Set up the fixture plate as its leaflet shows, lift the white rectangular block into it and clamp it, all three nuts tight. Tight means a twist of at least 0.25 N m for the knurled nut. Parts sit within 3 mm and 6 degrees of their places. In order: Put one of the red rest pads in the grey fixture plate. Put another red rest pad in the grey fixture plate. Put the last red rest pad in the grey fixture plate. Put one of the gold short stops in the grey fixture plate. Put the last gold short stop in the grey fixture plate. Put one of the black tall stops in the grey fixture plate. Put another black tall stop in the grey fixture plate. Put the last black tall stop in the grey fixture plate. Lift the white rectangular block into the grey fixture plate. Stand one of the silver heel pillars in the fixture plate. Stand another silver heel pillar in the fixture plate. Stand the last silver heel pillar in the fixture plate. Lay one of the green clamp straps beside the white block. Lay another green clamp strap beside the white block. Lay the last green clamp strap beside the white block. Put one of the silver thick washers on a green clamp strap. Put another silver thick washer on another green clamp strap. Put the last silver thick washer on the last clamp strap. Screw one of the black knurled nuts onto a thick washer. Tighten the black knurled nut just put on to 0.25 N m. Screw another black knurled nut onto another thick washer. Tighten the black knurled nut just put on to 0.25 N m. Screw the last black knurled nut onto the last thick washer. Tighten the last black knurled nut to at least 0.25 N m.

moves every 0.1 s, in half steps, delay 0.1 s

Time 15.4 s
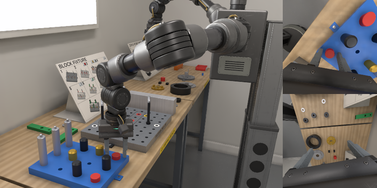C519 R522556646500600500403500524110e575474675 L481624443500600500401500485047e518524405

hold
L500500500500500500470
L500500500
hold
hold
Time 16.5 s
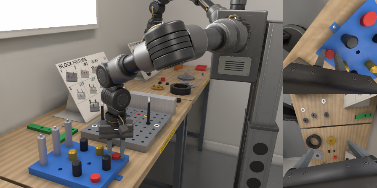C519 R522557646500600500403500524110e575474675 L481624443500600500401500485029e517524405

L501450504
L505436512500502500500
L509436537500506500500
L513446568501510498500
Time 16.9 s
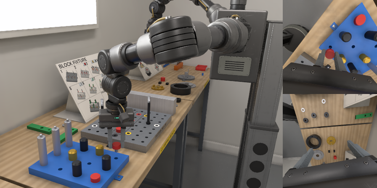C519 R522556646500600500403500524110e575474675 L482613445499600500401499486029e519521404

L516468595499512498500
L519488610498514499500
L520498619500516500500
L524500622502516499500e432490586
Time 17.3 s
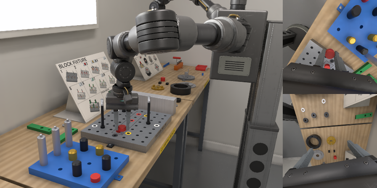C519 R522557647500600500403500524110e575474675 L486607466500600499400500496029e510517413

L524500620502514499500e433488596
L523498618500514500500e437494607
L522498620500516500500e442494611
L524500622500516500500e449480625
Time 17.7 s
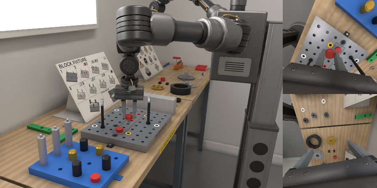C519 R522556646500600500403500524110e576474675 L491608492500600499400500507029e496515433

L524500622500516500500e458476630
L522498620502516501500e470486622
L522498620502516501500e479496621
L522502613500514500500e486504616
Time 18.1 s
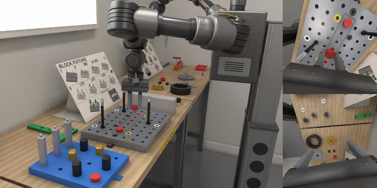C519 R522557647500600500403500524110e576475675 L495608518500600500402500519029e486512461

L520520596500512500500e493518604
L516536572500510500500e497530576
L508538541e498528545
L502530515
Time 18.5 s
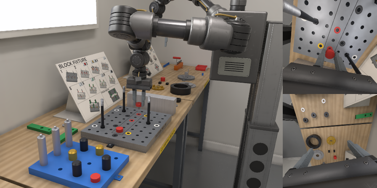C519 R522557647500600500403500524110e576475675 L499613537500600499404500527029e485516483

L500518500502500501500
hold
hold
hold
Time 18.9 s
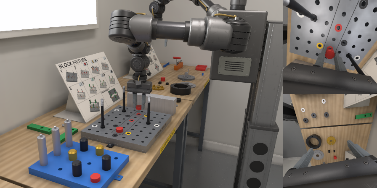C519 R522556646500600500403500524110e575474675 L499616537500600500404500527029e485519486

L500508500
L500516500
L501522498
L501524498
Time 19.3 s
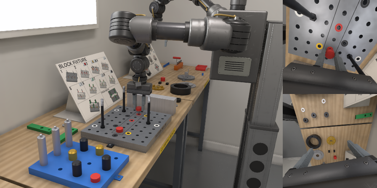C519 R522557647500600500403500524110e576474675 L499618537500600500404500527029e484520486

L500524500
L500520500
hold
L500502500
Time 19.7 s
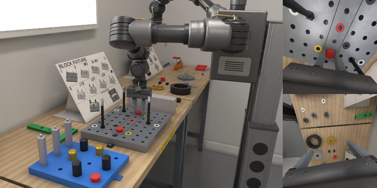C519 R522557647500600500403500524110e576474675 L499623537500600500404500527029e484524486

hold
hold
L500500500500500500514
L500500500500500500512
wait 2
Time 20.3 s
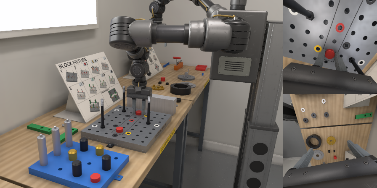C519 R522557647500600500403500524110e575474675 L499623537500600500404500527038e484525486

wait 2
L500492500
L500480500
L499458496
L499436487500502500500
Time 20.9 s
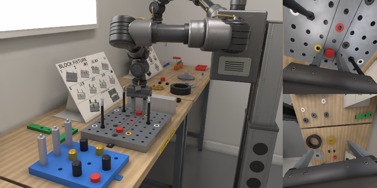C519 R522557647500600500403500524110e575474675 L499621537500600500404500527041e484523486

L493428465500506500500
L484436434500512500500e505442427
L477456405500516500506e509456401
L472480387501518498500e515478382
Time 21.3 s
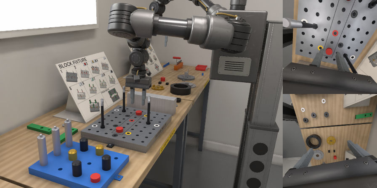C519 R522557647500600500403500524110e576474675 L498608530499600500405499532041e485512476

L469496380501520498500
L469502380500520500500
L471500381498520499500
L472498379498520499500
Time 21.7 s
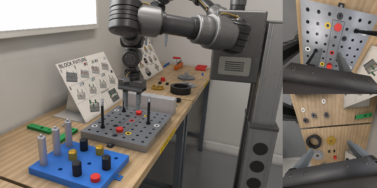C519 R522556646500600500403500524110e576474675 L491605505500600501411500545047e489510450

L471500381500520500500e553500392
L471502381499520502500
L469500380499520502500
L470500378498522499500
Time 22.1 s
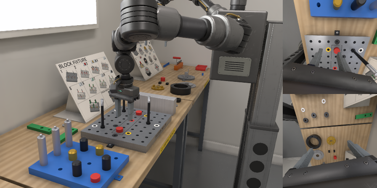C519 R522557647500600500403500524110e576474675 L485605479500600501418500558047e501510426

L471500381498522499500
L471500381499520502500e556504442
L469498380499520502500e555508446
L469498380500520500500e549510455
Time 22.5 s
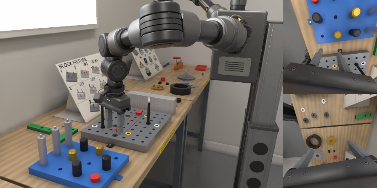C519 R522557646500600500403500524110e576475675 L478605453500600500428500570047e514513410

L470500378498520499500e540510465
L469500380498522501500e529508477
L472514393498520501500e516508488
L479536416498514501500e503514497
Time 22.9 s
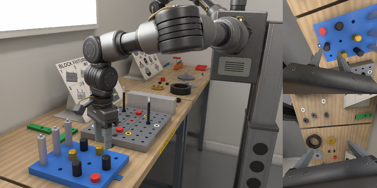C519 R522556646500600500403500524110e576474675 L472605427500600501440500580047e523515402

L486544445498510501500e496526501
L492538475e493522504
L495526495e495514503
L499512502
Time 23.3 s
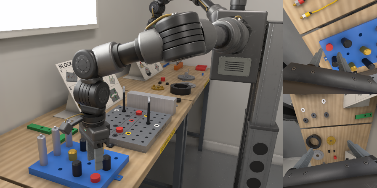C519 R522556646500600500403500524110e576474675 L469613414500600500446500584047e523519401

hold
L499498502500500500500
hold
L500500500
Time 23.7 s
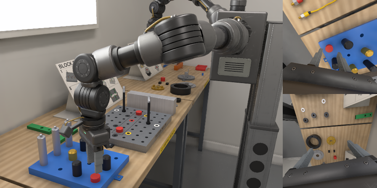C519 R522556647500600500403500524110e576475675 L469615414500600500446500584047e523520402

L500504500
L502512499
L502526499
L503540497e495524503
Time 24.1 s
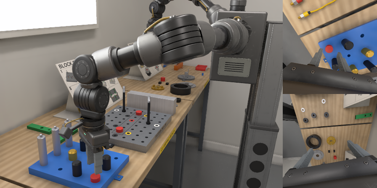C519 R522557647500600500403500524110e576475675 L469616414500600500446500584047e522520402

L501540498
L501530498
L500518500
hold
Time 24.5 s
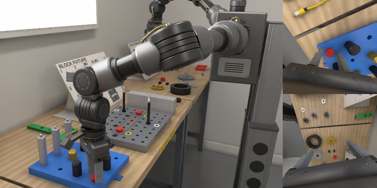C519 R522556646500600500403500524110e576475675 L469624413500600500446500584047e521524403

hold
L500500500500500500470
hold
hold
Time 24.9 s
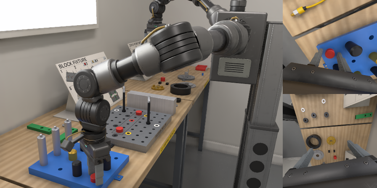C519 R522556647500600500403500524110e576475674 L469624413500600500446500584047e521525403

hold
hold
hold
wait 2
L500486500
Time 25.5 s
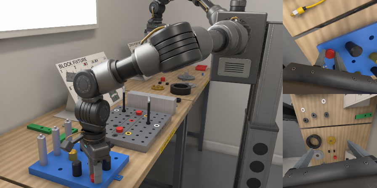C519 R522556646500600500403500524110e576475674 L469625413500600500446500584029e521525403

L499468502
L501448504
L503432511
L507424529
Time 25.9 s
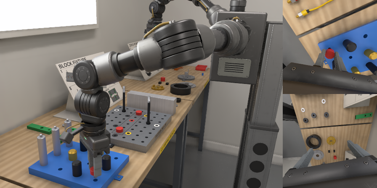C519 R522556646500600500403500524110e576475674 L469617414500600500446500584029e522523401

L511430553
L517452583
L522476607e479480515
L524490620
